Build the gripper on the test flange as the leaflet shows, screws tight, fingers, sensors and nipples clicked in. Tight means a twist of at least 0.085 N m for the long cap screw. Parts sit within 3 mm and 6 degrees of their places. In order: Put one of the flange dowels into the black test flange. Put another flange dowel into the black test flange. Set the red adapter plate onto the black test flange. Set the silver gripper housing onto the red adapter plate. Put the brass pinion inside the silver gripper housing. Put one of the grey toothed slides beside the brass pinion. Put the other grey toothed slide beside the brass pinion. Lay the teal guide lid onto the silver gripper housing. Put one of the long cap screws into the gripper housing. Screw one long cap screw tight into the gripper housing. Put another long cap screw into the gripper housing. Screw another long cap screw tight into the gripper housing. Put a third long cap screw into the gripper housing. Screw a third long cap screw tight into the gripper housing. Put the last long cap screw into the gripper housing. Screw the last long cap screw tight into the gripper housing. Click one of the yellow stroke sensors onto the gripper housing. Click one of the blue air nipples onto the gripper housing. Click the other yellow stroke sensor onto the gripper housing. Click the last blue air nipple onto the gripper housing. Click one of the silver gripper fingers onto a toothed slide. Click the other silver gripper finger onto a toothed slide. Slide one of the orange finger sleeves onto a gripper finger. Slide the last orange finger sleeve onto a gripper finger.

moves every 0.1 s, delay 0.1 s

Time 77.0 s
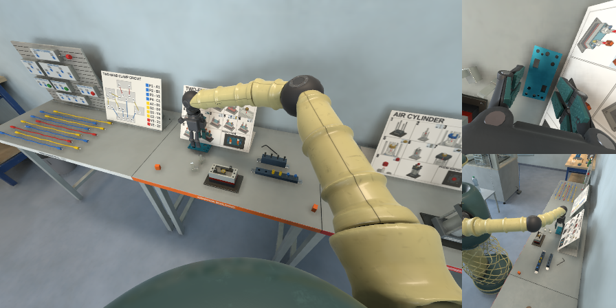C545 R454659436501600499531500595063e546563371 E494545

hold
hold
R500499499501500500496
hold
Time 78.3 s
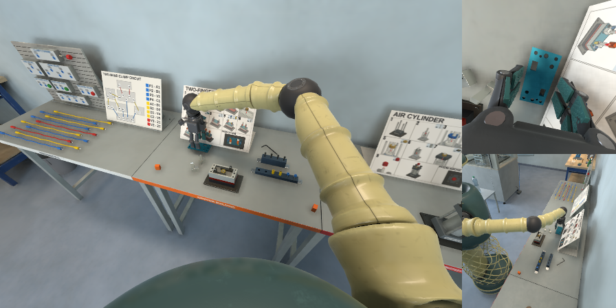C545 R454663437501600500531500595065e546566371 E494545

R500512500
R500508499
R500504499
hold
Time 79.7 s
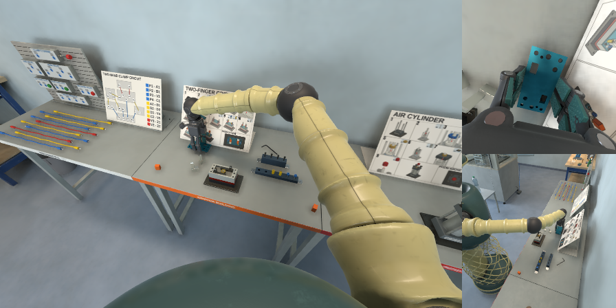C545 R455666436501600500530500595057e546566371 E494545

R511475483
R518475474
R524477466
R527479461
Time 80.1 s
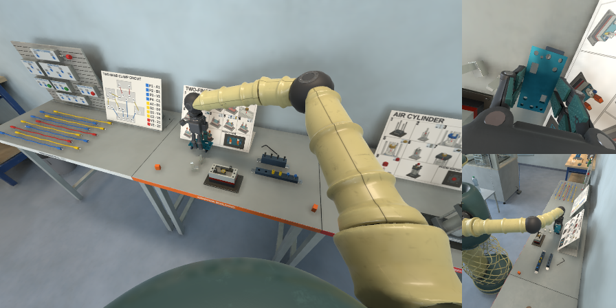C545 R460656428501600501531499595057e559555369 E494545

R528481459
R528483459
R528485458
R528486457
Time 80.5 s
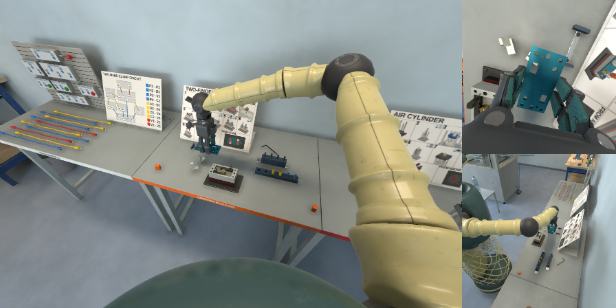C545 R471648412500600501531499595057e573547366 E494545

R529488457
R529491458
R528496459
R525499463
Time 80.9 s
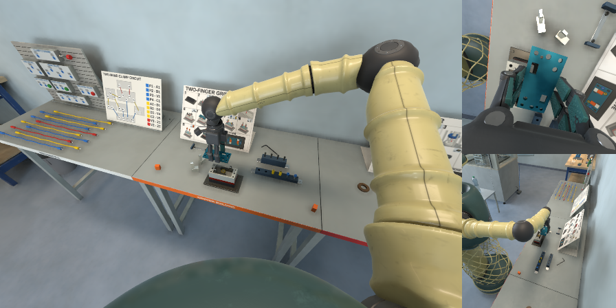C545 R483643393500600501531499595057e588539360 E494545

R519502472
R512502482
R505502492499500499500
hold
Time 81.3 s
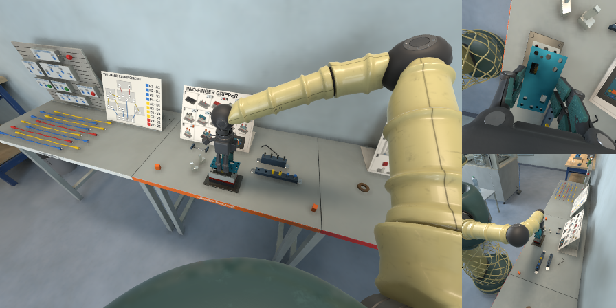C545 R492644380501600500531500595057e598536356 E494545

hold
hold
R498500500
R496501501
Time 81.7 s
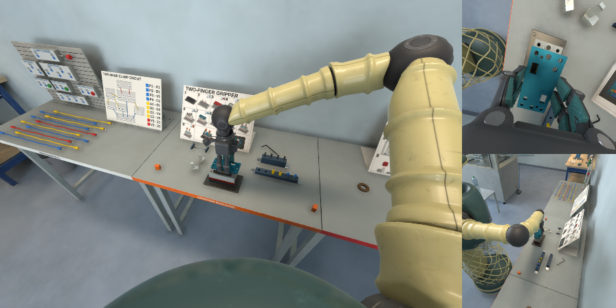C545 R492644380501600500531500595057e597536356 E494545

R493502502
R492503502
R494504501
R497505501499500501500
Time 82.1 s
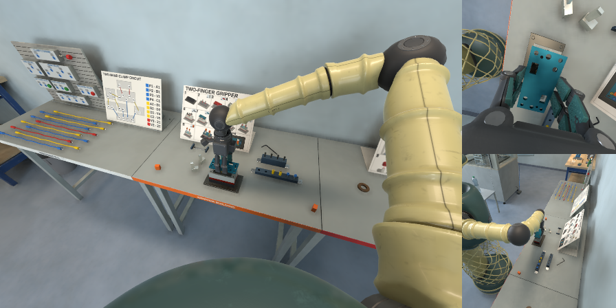C545 R489645381501600499531500595057e594537357 E494545

R499506500
R500507500500500500500
R499509500
R499510500
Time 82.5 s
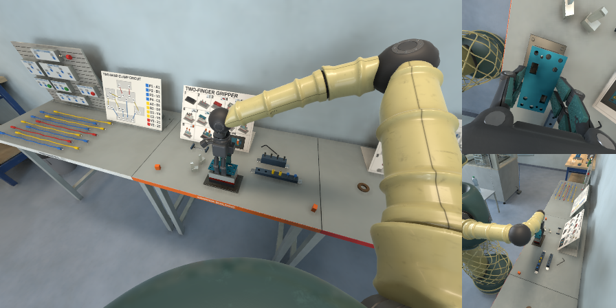C545 R489648381501600499531501595057e594539358 E494545

R500510500
R500509500
R500506499
R500503499
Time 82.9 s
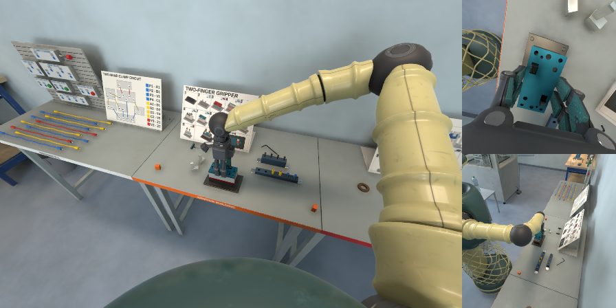C545 R489653381501600499530501595057e593541359 E494545

hold
R500501500
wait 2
R500500500
R500500500500500500515
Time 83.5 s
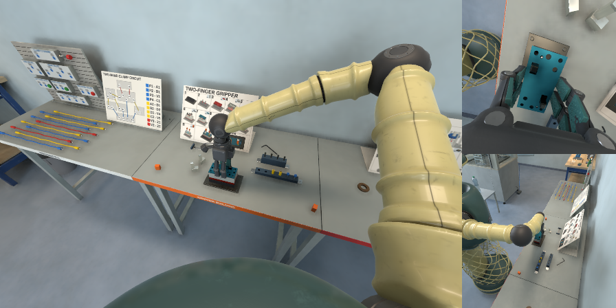C545 R489653381501600499530501595057e593541359 E494545

R500500500500500500512
hold
hold
R500499500
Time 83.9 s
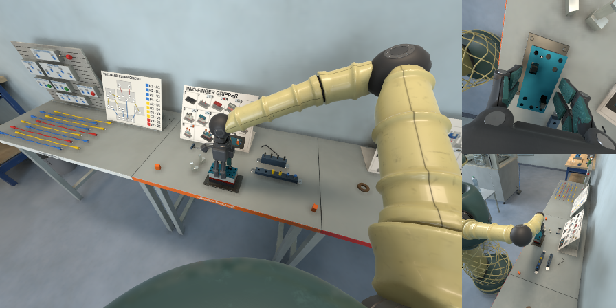C545 R489653381500600499530501595070e593541359 E494545

R500496500
R500491500
R503485501
R508481502500500500495e512494494
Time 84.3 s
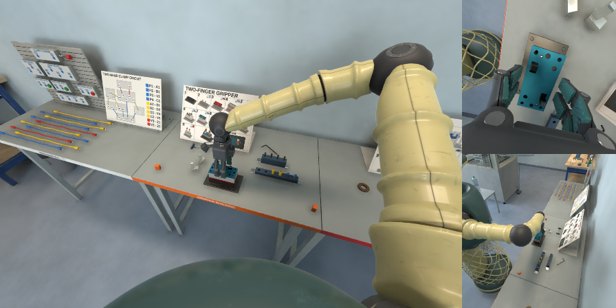C545 R489650381501600499530501595070e594539358 E494545

R519482505
R532485509500500500490
R544488511
R550491512500500500494
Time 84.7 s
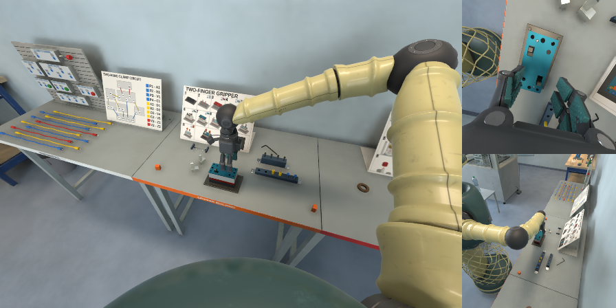C545 R500643384500600499530501595059e607537351 E494545

R552494513
R552496514500501499495
R552499514e539508476
R552501514500500500494
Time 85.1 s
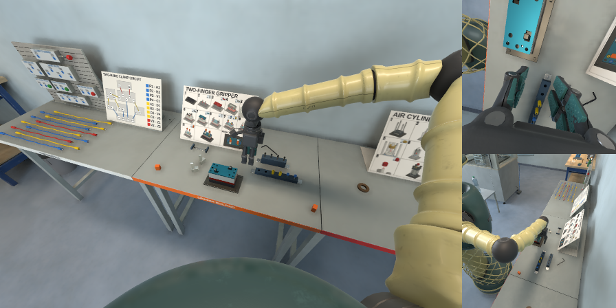C545 R523641389500600499531501595047e626539340 E494545

R552503514
R552504514501500499494
R551506514
R551509513500500499496
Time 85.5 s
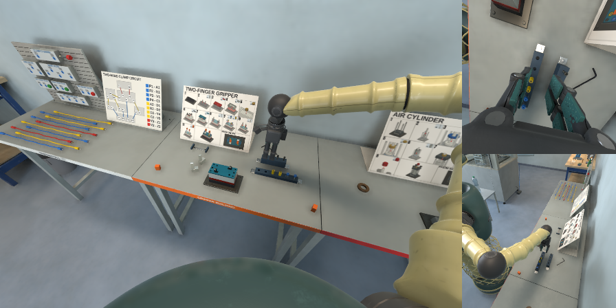C545 R547643395500600500531500595035e640544329 E494545

R548510512
R544511512e520513482
R532508509
R520505505
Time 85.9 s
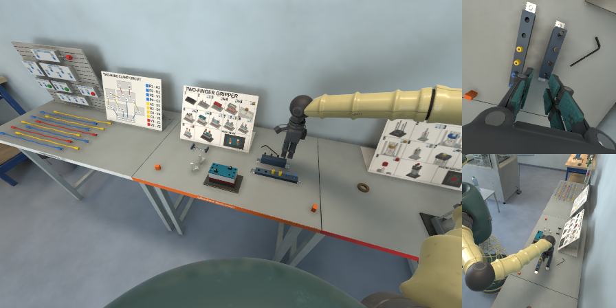C545 R567647400500600499531501595030e648549321 E494545

R508502502
R502500500501500500503
hold
hold
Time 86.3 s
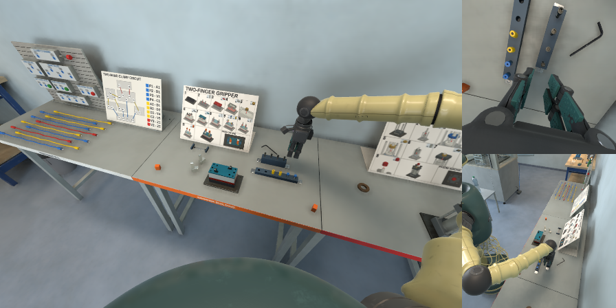C545 R571648401500600500531500595033e650549320 E494545

R499500500500500499495
hold
hold
hold
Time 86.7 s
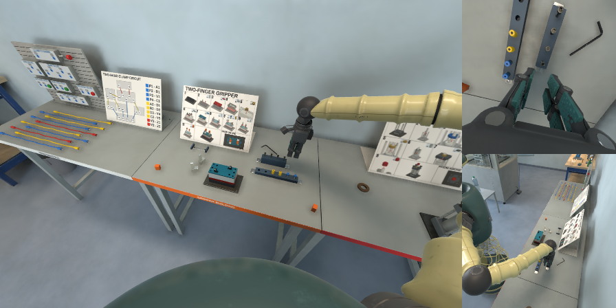C545 R571648401500600500531500595028e649549320 E494545

R498503500500500500497
R495507501500500500493
R493512501
R493515501
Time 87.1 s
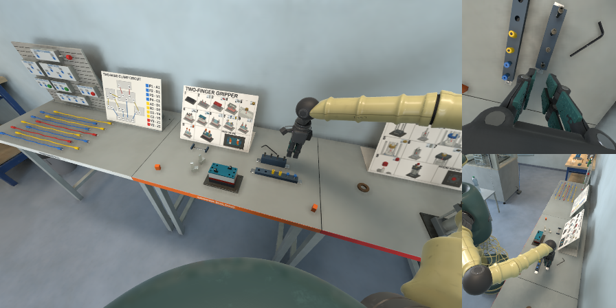C545 R570650401500600500531500595021e648550322 E494545

R495515501500500499500
R497514501
R498509500
R499504499500500500503
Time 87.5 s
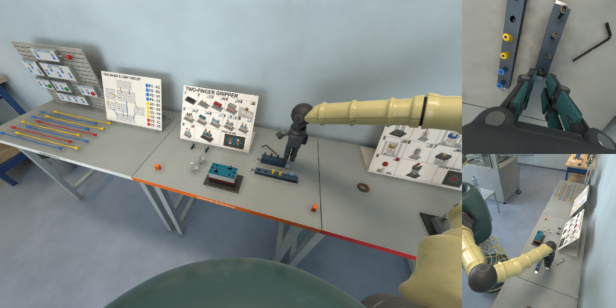C545 R568657402501600500531500595021e646551325 E494545

R499501499500500500503
R499500500500500500478
hold
hold
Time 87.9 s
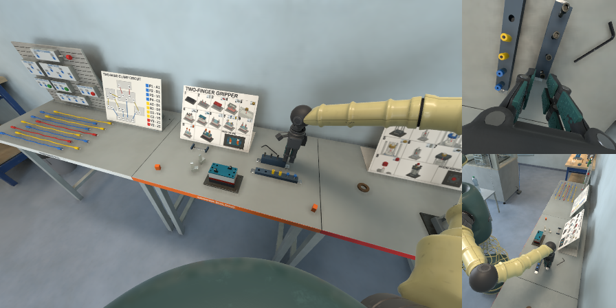C545 R568658402501600500531500595020e646551326 E494545

hold
hold
hold
R499496499
R499492499
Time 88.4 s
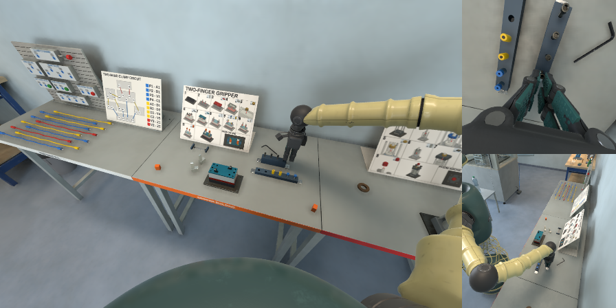C545 R568657402501600500531500595008e646551325 E494545

R500485500
R500479500
R499476500
R499476500
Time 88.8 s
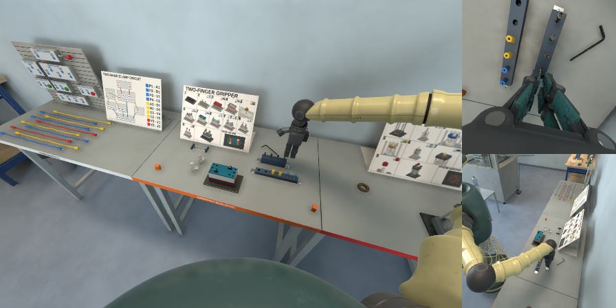C545 R568650402501600500531500595008e646549324 E494545

R500475500
R499475499
R492476497500498500500e500494498
R483479494500496500500e496493502
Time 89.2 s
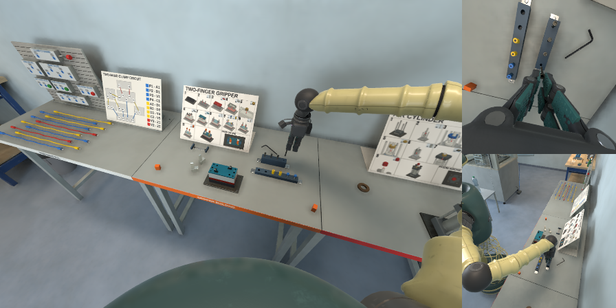C545 R566638401501600500530500595008e647545321 E494545

R471483491499493500500e490490508
R460486487499490500500e484490514
R453490485500488500500e480490518
R451494483500488500500e477490520
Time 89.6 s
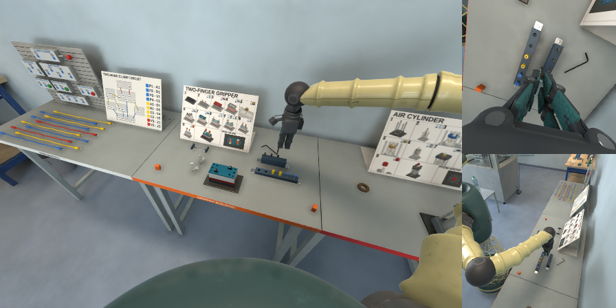C545 R551632396501600500516500599008e641540327 E494545

R450496483500488500500e474491522
R449499484500487501500
R450502483499487501500
R451504483499488501500
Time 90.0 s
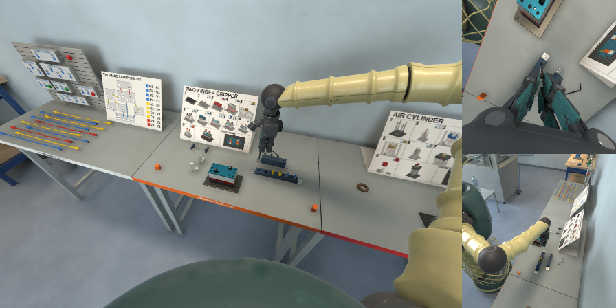C545 R529632389501600500497500600008e629537337 E494545

R453506485500488501500
R458507486500489500500
R469506489500492500500
R480504493500495501500
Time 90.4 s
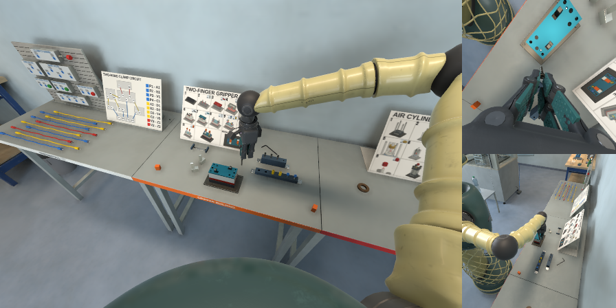C545 R512634384502600500482501598008e618535344 E494545

R491502497
hold
hold
hold
